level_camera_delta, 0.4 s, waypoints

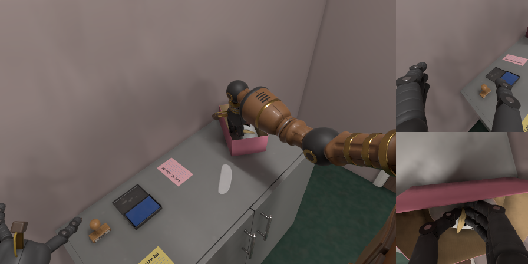R 128 735 824, 8 97 23, -18 -21 96, 7, tips 0 -11 144, 23 11 146, 0 14 146, -23 11 146. L -370 512 303, -26 31 92, 91 39 13, 126, tips 0 76 145, 23 -74 147, 0 -74 147, -23 -74 147. Camera 788, -3 67 75, 100 5 0

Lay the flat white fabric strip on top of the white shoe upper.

R499500499500500500514t500491502i500506501m500504500r500506500 L500500497500500500500
